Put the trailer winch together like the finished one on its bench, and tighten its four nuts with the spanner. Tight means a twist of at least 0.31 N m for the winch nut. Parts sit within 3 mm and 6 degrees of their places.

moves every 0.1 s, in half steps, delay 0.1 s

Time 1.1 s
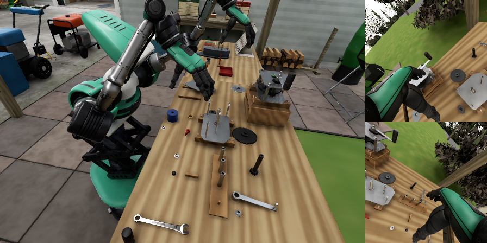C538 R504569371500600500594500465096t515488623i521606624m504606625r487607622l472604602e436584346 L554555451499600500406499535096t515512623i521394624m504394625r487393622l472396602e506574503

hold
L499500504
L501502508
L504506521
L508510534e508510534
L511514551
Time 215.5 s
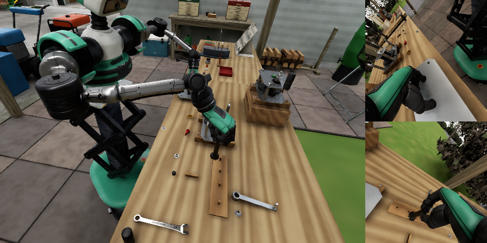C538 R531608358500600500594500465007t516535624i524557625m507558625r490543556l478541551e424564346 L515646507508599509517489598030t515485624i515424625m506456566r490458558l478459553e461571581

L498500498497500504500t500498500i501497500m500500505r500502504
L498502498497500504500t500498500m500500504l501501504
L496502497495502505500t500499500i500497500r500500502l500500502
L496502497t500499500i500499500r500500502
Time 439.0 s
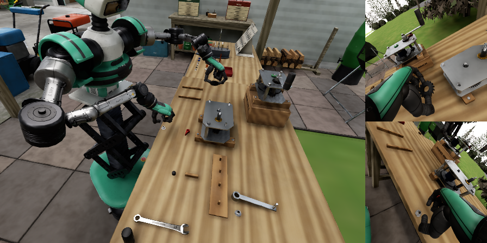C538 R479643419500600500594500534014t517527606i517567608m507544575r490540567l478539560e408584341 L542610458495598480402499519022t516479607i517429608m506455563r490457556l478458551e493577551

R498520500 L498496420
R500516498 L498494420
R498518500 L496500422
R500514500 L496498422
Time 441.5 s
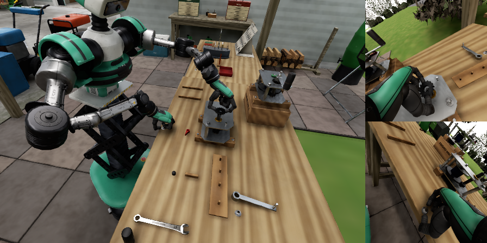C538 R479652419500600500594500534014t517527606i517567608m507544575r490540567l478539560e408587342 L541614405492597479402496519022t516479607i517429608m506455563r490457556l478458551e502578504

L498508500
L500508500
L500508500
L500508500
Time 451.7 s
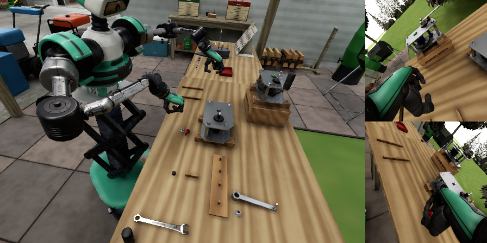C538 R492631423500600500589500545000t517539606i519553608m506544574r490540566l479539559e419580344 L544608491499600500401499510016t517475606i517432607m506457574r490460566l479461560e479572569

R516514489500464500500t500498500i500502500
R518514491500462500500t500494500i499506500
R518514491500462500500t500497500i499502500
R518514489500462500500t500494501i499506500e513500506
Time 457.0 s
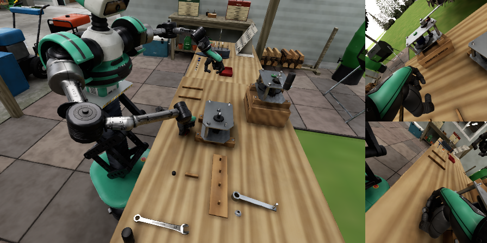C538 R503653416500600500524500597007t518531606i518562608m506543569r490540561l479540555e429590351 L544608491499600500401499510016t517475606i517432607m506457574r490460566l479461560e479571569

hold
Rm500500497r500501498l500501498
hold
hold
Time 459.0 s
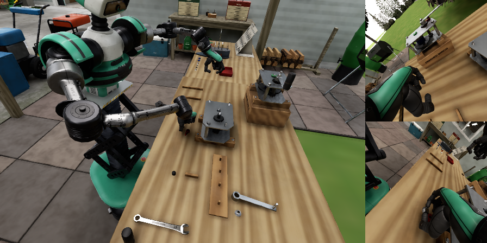C538 R503646416500600500524500597007t518531607i518562608m506544564r490542557l479541552e428587350 L544608491499600500401499510016t517475606i517432607m506457574r490460566l479461560e479571569

R500496500
R500498500
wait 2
R500496500
R502492502
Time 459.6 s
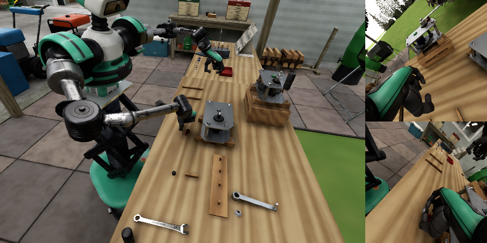C538 R503645416500600500524500597007t518531607i518562608m506544564r490542557l479541552e428587350 L544608491499600500401499510016t517475606i517432607m506457574r490460566l479461560e479571569

R503484505
R505478507498502500500
R506470509t499503499
R506464511500504500500
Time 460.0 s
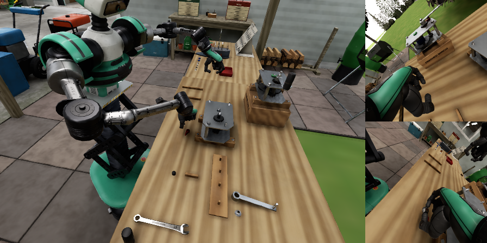C538 R504642417500600499525500597007t518531607i518562608m506544564r490542557l479541552e429586350 L544608491499600500401499510016t517475606i517432607m506457574r490460566l479461560e479571569

R508458514
R508456514500504500500
R510458514500504500500e513478504
R512460514500504500500
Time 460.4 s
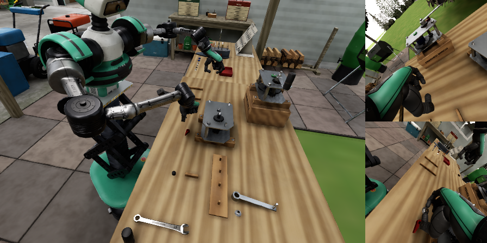C538 R506632420500600500527500596007t517531607i518562608m506544564r490542557l479541552e432582351 L544608491499600500401499510016t517475606i517432607m506457574r490460566l479461560e479571569

R517464517500504500500
R521470520500506500500
R526476523500508500500
R528478523500508500500
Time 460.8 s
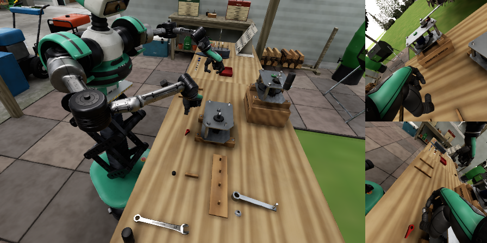C538 R510626424500600500531500595007t517531607i518562608m506544564r490542557l479541552e436580354 L544608491499600500401499510016t517475606i517432607m506457574r490460566l479461560e479571569

R530480526500506500500
R532482526500506500500
R534482527500508500500
R532482526500508498500
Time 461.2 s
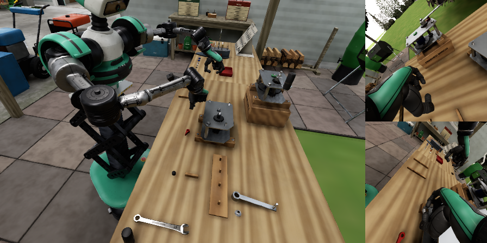C538 R515623429499600500535501594007t517531607i518562608m506544564r490542557l479541552e440578358 L544608491499600500401499510016t517475606i517432607m506457574r490460566l479461560e479571569

R532482526500508498500e526484523
R532482524500506500500
R532482524500506500500
R534484525500506498500
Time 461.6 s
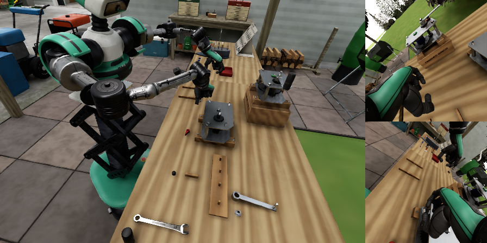C538 R522619434499600500540501592007t517531607i518562608m506544564r490542557l479541552e446576363 L544608491499600500401499510016t517475606i517432607m506457574r490460566l479461560e479572569

R534490523500506498500
R535494519
R536500515500502500500
R536504513
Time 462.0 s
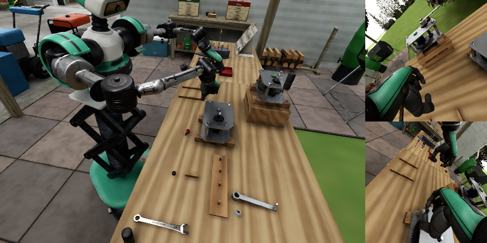C538 R531618439500600500543500590007t517531607i518562608m506544564r490542557l479541552e452575371 L544608491499600500401499510016t517475606i517432607m506457574r490460566l479461560e479572569

R531506510
R523506506
R512508502
R504508501
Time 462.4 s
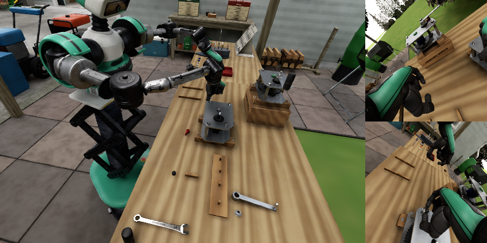C538 R535619440499600500543500590007t517531607i518562608m506544564r490542557l479541552e455575376 L544608491499600500401499510016t517475606i517432607m506457574r490460566l479461560e479572569

hold
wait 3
R500500500
R500502498
R500504500
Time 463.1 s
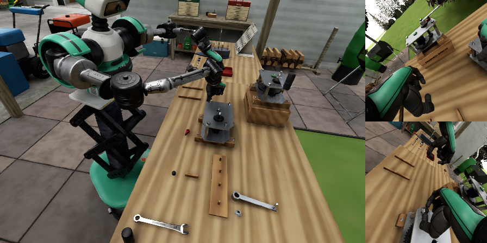C538 R536620440500600500543500590007t517531607i518562608m506544564r490542557l479541552e455576376 L544608491499600500401499510016t517475606i517432607m506457574r490460566l479461560e479572569

R498504500
R498504500
R500506500
R500506500
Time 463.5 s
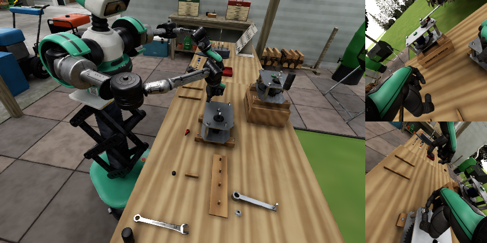C538 R536621440500600500543500590007t517531607i518562608m506544564r490542557l479541552e455576376 L544608491499600500401499510016t517475606i517432607m506457574r490460566l479461560e479572569

R500506500
R500504500
R500506500
R500506500
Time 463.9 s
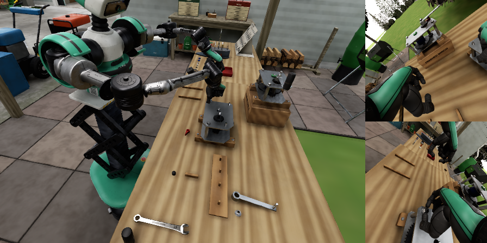C538 R536622440500600500543500590007t517531607i518562608m506544564r490542557l479541552e455577376 L544608491499600500401499510016t517475606i517432607m506457574r490460566l479461560e479572569

R500506500
R500504500
R500504500
R500500500t501504498i501495498
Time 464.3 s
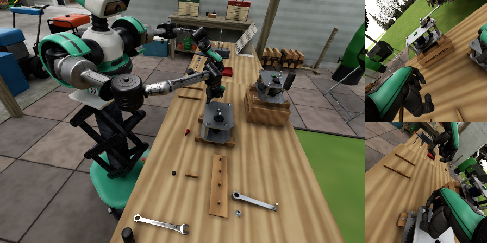C538 R536623440500600500543500590007t517531607i518562608m506544564r490542557l479541552e455578376 L544608491499600500401499510016t517475606i517432607m506457574r490460566l479461560e479572569

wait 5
Rt500505498
Rt500501499i500501499m500500502r500500501l500500501
Rt500498500i500505500r500499502l500500502
Rt498497500i502504500m500500503r500499503
Rt495498500i506502500m500500503l501499502
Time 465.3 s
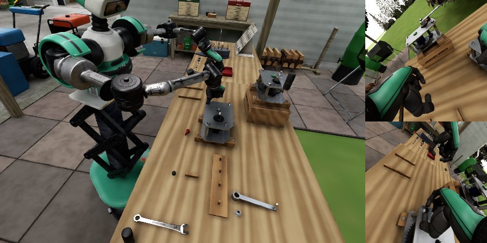C538 R536623440500600500543500590009t517530607i519564608m506544566r490542559l478541553e455578376 L544608491499600500401499510016t517475606i517432607m506457574r490460566l479461560e479572569

Rt491501500i509498500r500500502l501499502
Rt490502500i509497500m500500502
Rt494503500i505496500r500500502l500500501
Rt500505500i500495500m500500501l500500501
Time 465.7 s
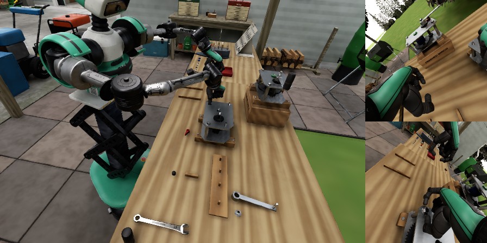C538 R536623440500600500543500590008t506530607i530562608m506544569r490541562l479540556e455578377 L544608491499600500401499510016t517475606i517432607m506457574r490460566l479461560e479572569

Rt503507499i496493499m500500501
Rt505507499i496493498
Rt504504499m500500501
Rt505503498i497497498l500500501
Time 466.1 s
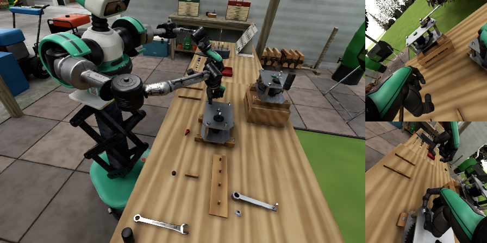C538 R536623440500600500543500590001t509535607i528558608m506544570r490541562l479540556e455578377 L544608491499600500401499510016t517475606i517432607m506457574r490460566l479461560e479572569

Ri496497498r500500501
Rt506503498i495497498
R498498500t506503498i495497498
Rt507503498i495496498
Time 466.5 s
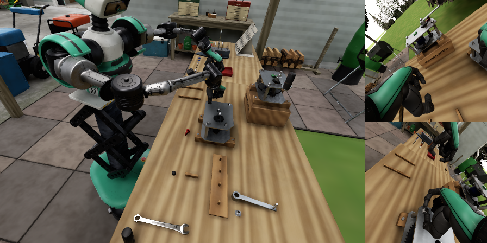C538 R536623440500600500543500590004t511534607i524560609m506544570r490541563l478540557e455578377 L544608491499600500401499510016t517475606i517432607m506457574r490460566l479461560e479572569

Rt507503498i496496497
Rt506503498
Rt505504497i499495497l501500500
Rt503498499i499502499m500500501
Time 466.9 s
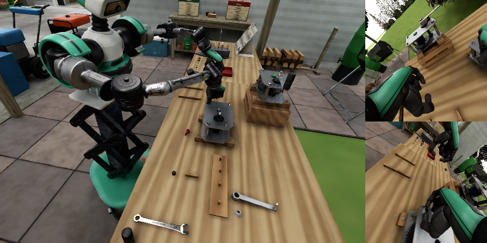C538 R536623440500600500543500590006t516532607i519561609m506544570r490541563l478540557e455578376 L545608491499600500401499510016t517475606i517432607m506457574r490460566l479461560e479572569

R498498502t503497499i499505499
Rt501497500i500505500
Rt496498500i504503500
Rt491500500i509499500
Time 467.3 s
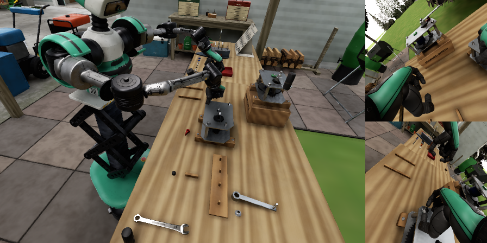C538 R536623440500600500543500590011t519529607i518566608m506544571r490541563l479540557e455578376 L544608491499600500401499510016t517475606i517432607m506457574r490460566l479461560e479572569

Rt489502500i511497500
Rt491503500i507495500
Rt497504500i502495500
Rt502506500i498493499
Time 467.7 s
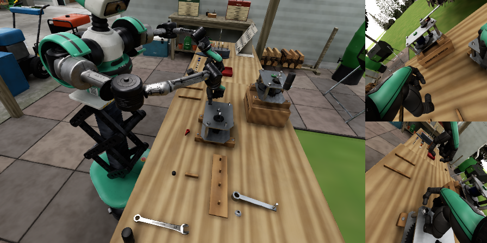C538 R536623440500600500543500590006t506531607i529561608m506544571r490541563l479540557e455578376 L544608491499600500401499510016t517475606i517432607m506457574r490460566l479461560e479572569

Rt505507499i496493498
Rt505505499
Ri497496498
Rt504503498i496497498
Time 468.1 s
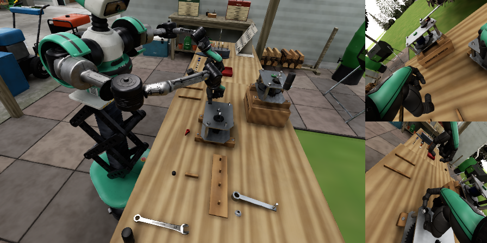C538 R536623440500600500543500590002t509534608i527558608m506544571r490541563l479540557e455578376 L544608491499600500401499510016t517475606i517432607m506457574r490460566l479461560e479572569

Rt506503498i496497498
Rt506503498i495497498
Rt507503498i496497498
Rt507504497i496496497
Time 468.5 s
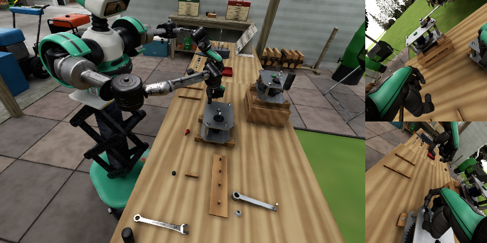C538 R536623440500600500543500590005t513533608i522561609m506544571r490541563l479540557e455578376 L544608491499600500401499510016t517475606i517432607m506457574r490460566l479461560e479572569

Rt506504497i496496497
Rt505504497
Rt502499499i498500500
Rt502497499i499504500
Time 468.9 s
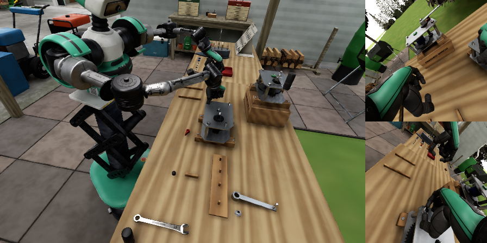C538 R536623440500600500543500590006t518531607i518561608m506544571r490541563l479540557e455578376 L544608491499600500401499510016t517475606i517432607m506457574r490460566l479461560e479572569

Ri500505500
Rt498498500i502504500
Rt493500500i507501500
Rt489501500i510497500
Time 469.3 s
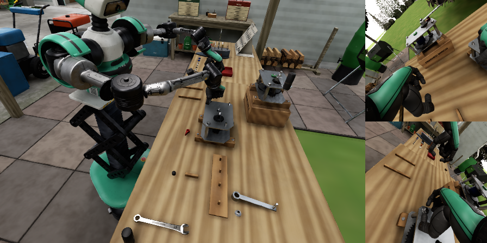C538 R536623440500600500543500590011t516529607i521566608m506544571r490541563l479540557e455578376 L544608491499600500401499510016t517475606i517432607m506457574r490460566l479461560e479572569

Rt490502500i510496500
Rt495503500i505495499
Rt500505500i499494499
Rt504507499i496493498
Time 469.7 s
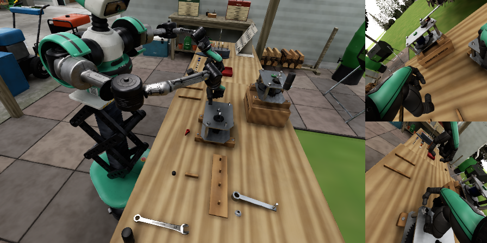C538 R536623440500600500543500590006t507531607i530561608m506544571r490541563l479540557e455578376 L544608491499600500401499510016t517475606i517432607m506457574r490460566l479461560e479572569

Rt505506499i496494498
hold
Rt504504498i497498499
Rt505503498
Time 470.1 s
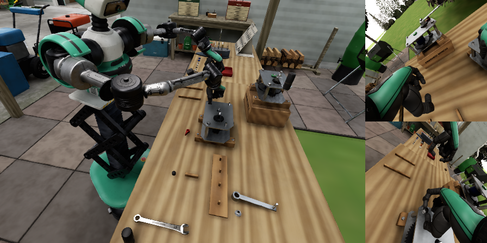C538 R536623440500600500543500590002t509534607i526557607m506544571r490541563l479540557e455578376 L544608491499600500401499510016t517475606i517432607m506457574r490460566l479461560e479572569

Rt506503498i496499499
Rt506503498i496498499
Rt506503498i496498499
Rt506504497i497497498
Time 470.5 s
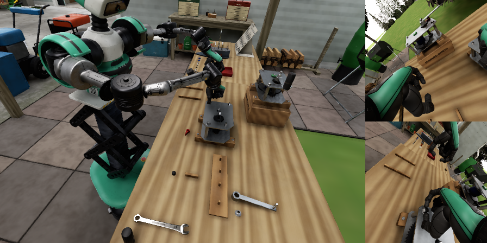C538 R536623440500600500543500590004t515533608i521559608m506544571r490541563l479540557e455578376 L544608491499600500401499510016t517475606i517432607m506457574r490460566l479461560e479572569

Rt505504497i498497498
Rt503499499i498502500
Rt501498499i498505501
Rt501497499i498507501
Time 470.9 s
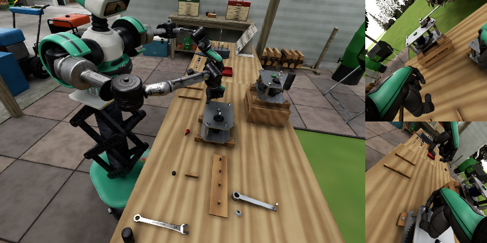C538 R536623440500600500543500590006t519531607i519560607m506544571r490541563l479540557e455578376 L544608491499600500401499510016t517475606i517432607m506457574r490460566l479461560e479572569

Rt499497500i500505501
Rt495499500i505502500
Rt490501500i509499500
Rt489502500i511497500
